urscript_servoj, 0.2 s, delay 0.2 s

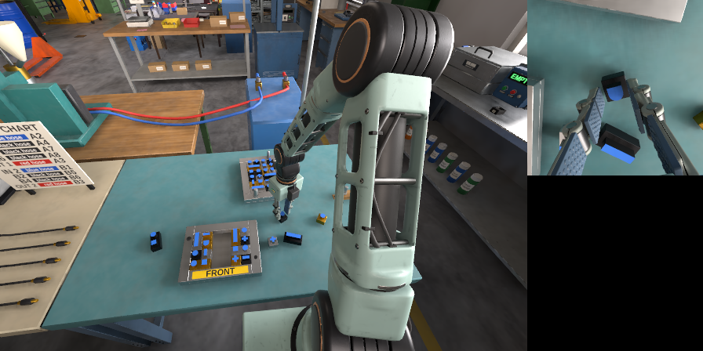R joints 10 33 16 121 -18 28 -10, 435 23 49, -1 0 -100, 49 -87 -1, 32. Torso joints 415. Base. Camera 0 129 702, 69 -6 -72, -8 -100 0
servoj([0.1792, 0.5767, 0.2739, 2.1155, -0.3115, 0.4951, -0.1800])
rq_move(195)
set_torso([0.415])
set_base([0.000, 0.000, 0.0000])

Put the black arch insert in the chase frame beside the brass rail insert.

servoj([0.1780, 0.5796, 0.2705, 2.1179, -0.3140, 0.4894, -0.1789])
rq_move(240)
set_base([0.000, 0.000, -0.0001])
